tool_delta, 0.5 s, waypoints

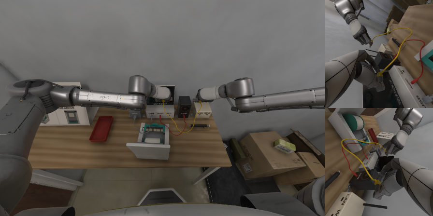R 224 470 476, -2 85 53, -100 -6 6, 2, tips 18 38 122, 21 64 124, 7 48 68, -11 47 61. L 5 470 481, -1 86 51, -100 3 -6, 3, tips 18 -38 122, 19 -65 124, 7 -49 68, -11 -47 60. Base. Head -3 48. Camera 1525, 0 75 67, 100 0 0

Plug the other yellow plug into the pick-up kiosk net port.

R549450562498500502498t502517493i501484492m500500500r500500500 L558462563504500502497t499486495i502513494m500501500r500500500 B500500500
